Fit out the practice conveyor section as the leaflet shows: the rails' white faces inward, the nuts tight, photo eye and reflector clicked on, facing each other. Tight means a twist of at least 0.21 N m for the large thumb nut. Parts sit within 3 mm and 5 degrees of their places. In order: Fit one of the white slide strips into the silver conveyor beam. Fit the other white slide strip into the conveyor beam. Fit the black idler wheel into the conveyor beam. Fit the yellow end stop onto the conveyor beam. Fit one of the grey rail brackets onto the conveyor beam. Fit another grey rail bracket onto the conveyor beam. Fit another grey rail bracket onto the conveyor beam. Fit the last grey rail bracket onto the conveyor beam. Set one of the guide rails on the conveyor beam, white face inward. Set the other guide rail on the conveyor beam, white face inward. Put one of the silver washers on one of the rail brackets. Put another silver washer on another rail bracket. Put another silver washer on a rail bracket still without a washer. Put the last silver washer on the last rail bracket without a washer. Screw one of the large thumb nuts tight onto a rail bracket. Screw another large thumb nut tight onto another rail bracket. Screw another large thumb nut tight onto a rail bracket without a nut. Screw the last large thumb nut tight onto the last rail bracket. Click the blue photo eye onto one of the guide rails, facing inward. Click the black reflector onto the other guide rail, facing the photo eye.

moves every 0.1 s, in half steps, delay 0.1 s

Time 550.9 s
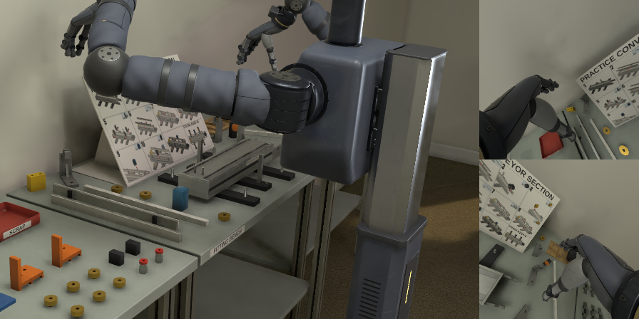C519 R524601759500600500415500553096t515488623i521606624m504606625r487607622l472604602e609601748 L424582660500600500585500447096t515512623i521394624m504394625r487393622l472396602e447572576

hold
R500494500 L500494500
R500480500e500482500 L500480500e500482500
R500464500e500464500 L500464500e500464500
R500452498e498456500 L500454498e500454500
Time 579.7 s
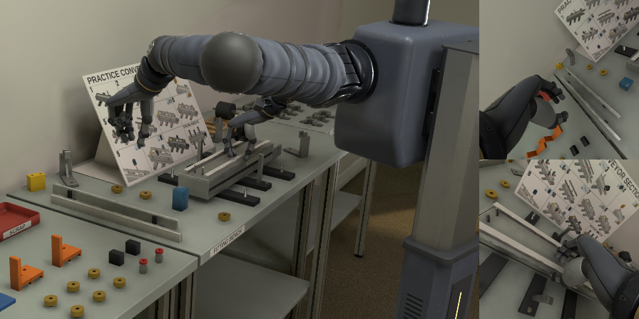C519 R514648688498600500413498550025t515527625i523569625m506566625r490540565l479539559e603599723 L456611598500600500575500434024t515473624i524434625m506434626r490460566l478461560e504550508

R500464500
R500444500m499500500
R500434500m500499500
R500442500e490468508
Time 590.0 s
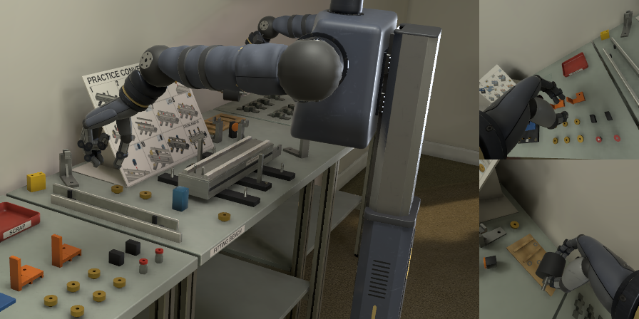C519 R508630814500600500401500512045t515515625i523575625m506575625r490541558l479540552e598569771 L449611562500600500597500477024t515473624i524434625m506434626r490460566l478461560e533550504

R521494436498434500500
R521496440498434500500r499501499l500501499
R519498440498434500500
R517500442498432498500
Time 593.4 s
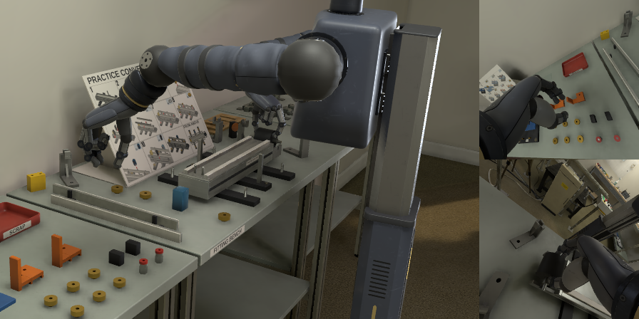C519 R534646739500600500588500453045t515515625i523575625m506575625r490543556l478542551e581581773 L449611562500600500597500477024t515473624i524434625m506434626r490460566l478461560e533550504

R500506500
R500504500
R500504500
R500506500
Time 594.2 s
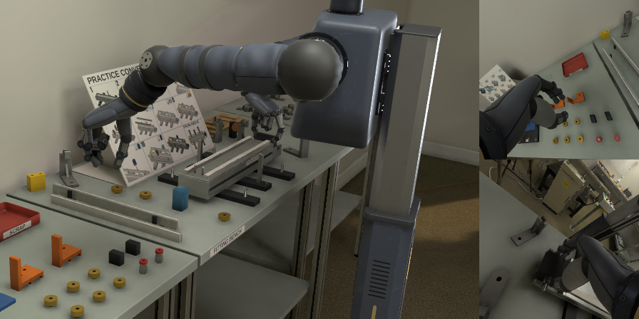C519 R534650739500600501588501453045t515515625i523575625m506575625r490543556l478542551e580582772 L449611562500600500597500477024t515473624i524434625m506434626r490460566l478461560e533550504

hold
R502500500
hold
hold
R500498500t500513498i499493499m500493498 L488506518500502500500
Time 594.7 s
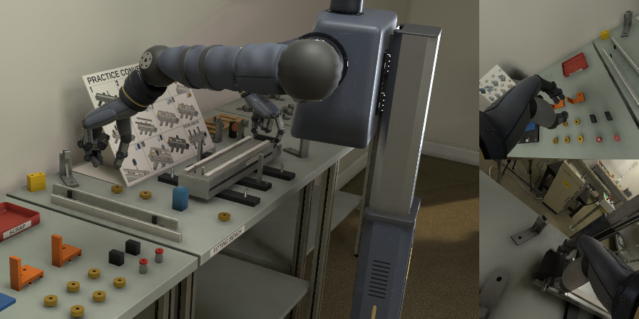C519 R534651739500600501588501453045t515515625i523575625m506575625r490543556l478542551e580582772 L449611562500600500597500477024t515473624i524434625m506434626r490460566l478461560e533550504

Rt500504500i500498500m500498500 L473514541500504500500
Rt500499500i500501500m500501500 L457524565500508500500
Rt500498500i500502500m500503500 L444530583500512500500
Rt500497500i500504500m500504500 L438534595500516500500
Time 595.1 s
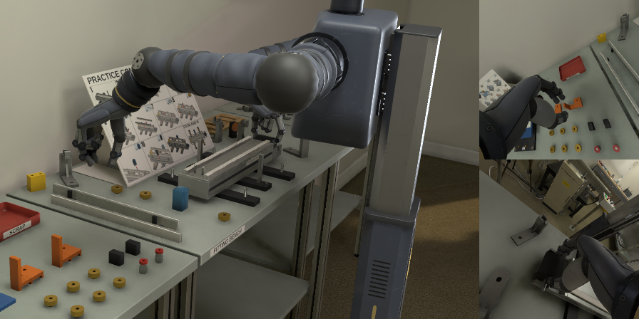C519 R534651739499600501588501453047t515514625i523576626m506576626r490543556l478542551e580582772 L443614570500600500596500474024t515473624i524434625m506434626r490460566l478461560e522557505

Rt500496500i500505500m500505500r500500501 L438534599500518502500
Rt500494500i500509500m500508500r500499502l500500503 L438534599500520502500
R500496500r500498506l501498505 L436532599500522502500
R500478500r500499504l501497506 L436534599500522500500e416560576
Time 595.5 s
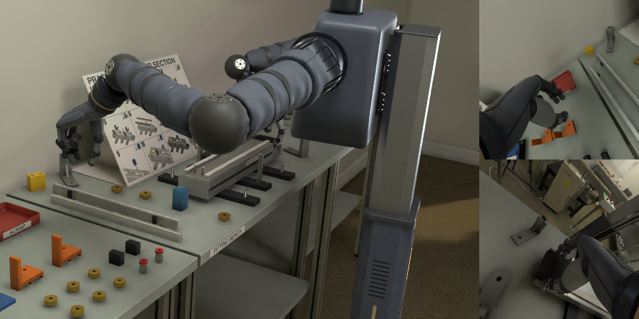C519 R534651739500600501588501453057t515510625i523582626m506582626r490542557l478542551e580582772 L430622591501600500592500461024t515473624i524434625m506434626r490460566l478461560e498578515

R500456502500504500500t500499500r500497504l500499503 L436534599500524502500t500504500i499496500m500496500e424550582
R492438516500522500500r500498503l500500502 L438534599500524502500t500506500i499494500m500494500e432546587
R483432530498542500500i501500500r500499503l500500502 L438534599500522502500e438540593
R481440536498556500500 L436534599500522502500i500497500e444530597
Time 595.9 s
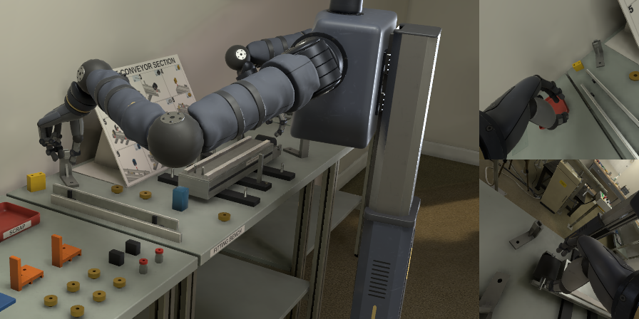C519 R533642740499600501585501447064t515507625i523586625m506586626r490539562l478540557e582579773 L416629613501600500584499446030t515476624i524431625m506431626r490460566l478461560e481590534

R481452536500562498500t500501500r500500502 L436534599502520502500
R481462534500564498500r500500502l501500501 L436538597502518502500
R483466532500564500500r500501501 L438542593500516502500
R483466532500566502500r500501501 L444544583500514504500
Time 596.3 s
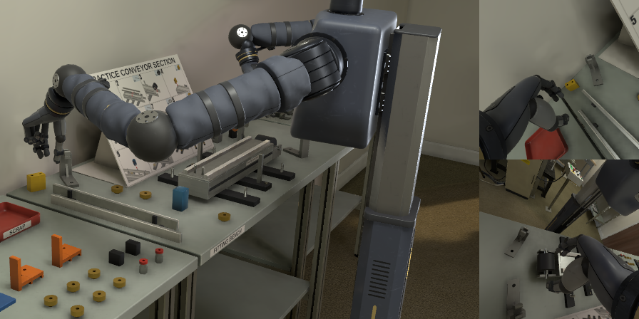C519 R529631748501600501554500416064t515507625i524586626m506586626r490539565l478540559e588574773 L402637634501600500575499433035t515479624i523428625m506428626r490460566l478461560e470596556

R485468530500566500500 L455544567502510504500
R485468530500564500500 L469540541
R483466528500564502500 L482536520500502502500
R483464530500566502500 L492522506
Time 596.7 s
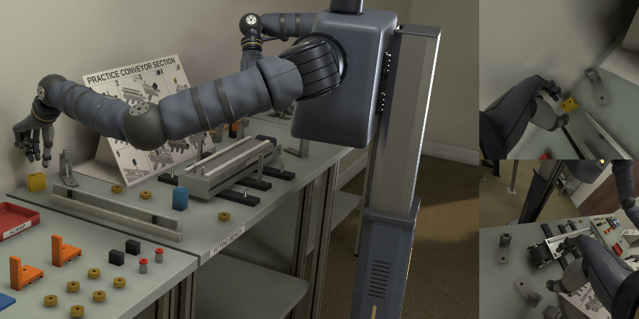C519 R526625754501600500513500401064t515507625i524586626m506586626r490540566l479540559e596569772 L393646649501600500569499428036t515479624i523428625m506428626r490460566l478461560e465598576

R483464530500564500500
R483466530500556500500
R483468530500548502500
R485472528500536502500 L498500498
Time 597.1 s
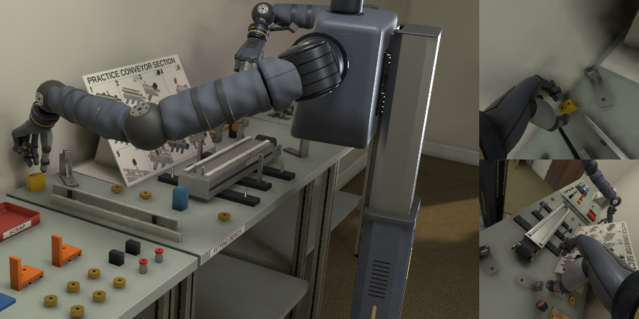C519 R522616761501600500461500408064t515507625i524586626m506586626r490540566l479540559e603565770 L392649651500600500569500427036t515479624i523428625m506428626r490460566l478461560e465599579

R488478522500524500500
R494486512500514500500
hold
hold
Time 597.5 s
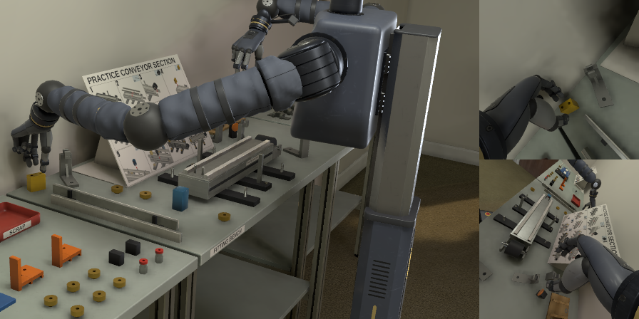C519 R519612766500600499443500418064t515507625i524586626m506586626r490540566l479540559e605564769 L391650650500600500569500427036t515479624i523428625m506428626r490460566l478461560e466599578

hold
hold
L498516502500502500500
L496532502
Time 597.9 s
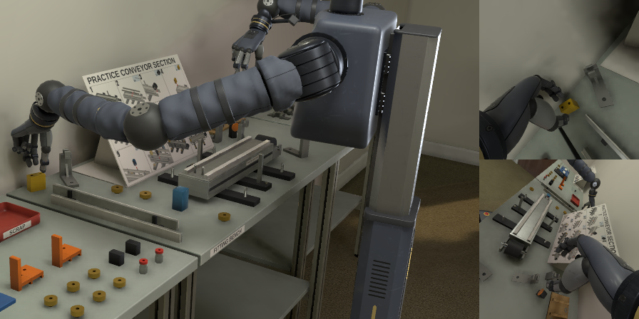C519 R519612766500600499443500418064t515507625i524586626m506586626r490540566l479540559e606564769 L391650650500600500569500427036t515479624i523428625m506428626r490460566l478461560e465599578

L496536502502502500500
L498526502
L500516500
L498508500t500495500i500504500m500505500
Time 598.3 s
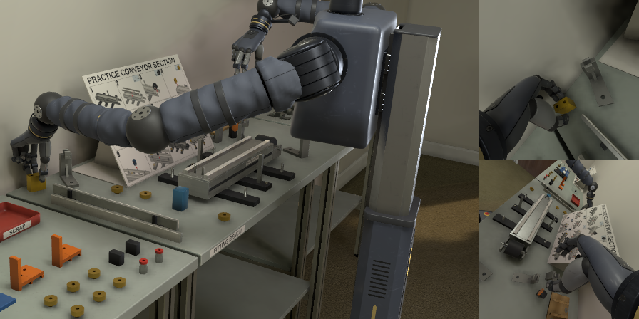C519 R519612766500600499443500418064t515507625i524586626m506586626r490540566l479540559e606564769 L391656651500600501568500426036t515479624i523428625m506428626r490460566l478461560e466601581

L498506500t500494500i500505500m500506500
L498506502i500505500m500506500
L498504504t500495500i500505500m500506500
L496502506t500496500i500505500m500506500
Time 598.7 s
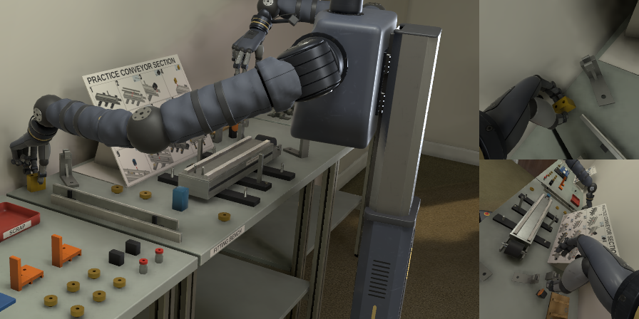C519 R519612766500600499443500418064t515507625i524586626m506586626r490540566l479540559e606564769 L390658651500600501568500426024t515473624i523433625m506434626r490460566l478461560e467602582

Lt500496500i500505500m500506500
Lt500496500i500505500m500506500
Lt500501500i500505500m500501499
Lt500496499i500502499m500503498
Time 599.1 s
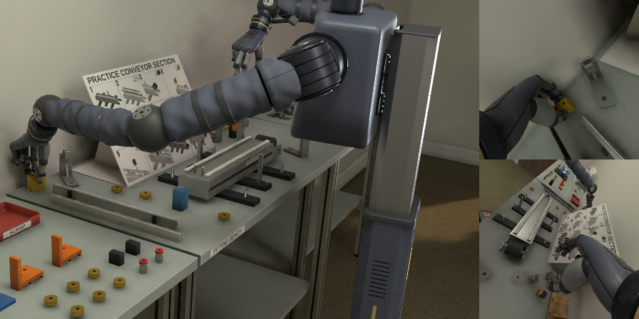C519 R519612766500600499443500418064t515507625i524586626m506586626r490540566l479540559e606564769 L390658652500600501568501426017t515471625i524438626m507439627r490460566l478461560e466601584

Lt501489497i499503498m499505497r500500498l501499498
Lt502481495i499505498m499508497r500500497
Lt502481494i499507498m499509497r500500497l501499497
Lr500500497
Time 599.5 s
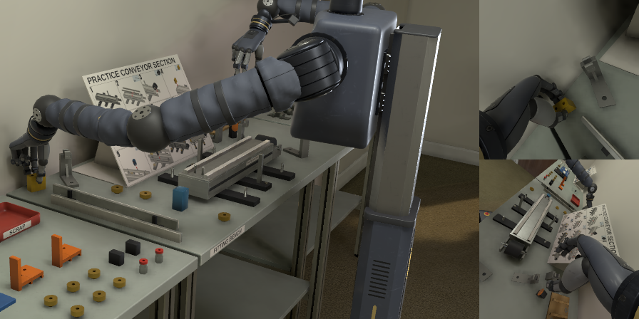C519 R519612766500600499443500418064t515507625i524586626m506586626r490540566l479540559e606564769 L390658652500600501568500426015t515469624i523438625m506439625r490460564l479460558e466601583

Li499509497r500500497l500500498
Lt501484495m500510496r500500497l500500498
Lr500500497l500500498
L500498498
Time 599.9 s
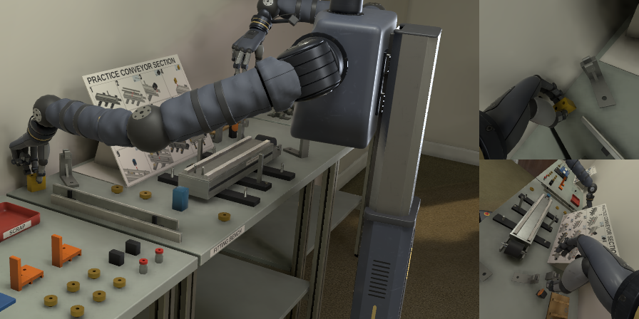C519 R519612766500600499443500418064t515507625i524586626m506586626r490540566l479540559e606564769 L390658652500600501568501426015t515469624i524439625m506440626r490460561l479460555e466601583

Lr500499497l500499498
hold
L500500500
Lr500499498l500499498
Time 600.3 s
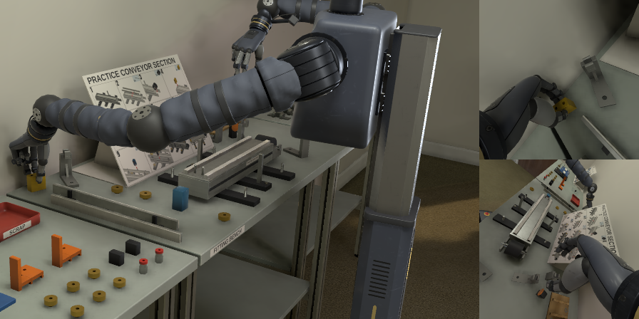C519 R519612766500600499443500418064t515507625i524586626m506586626r490540566l479540559e606564769 L390658652500600501568500426015t515469624i524439625m506440626r490459558l478459553e466601583

L502492500
L504478498
L520464496500506500500r500498499
L548454497500512500500e499490446
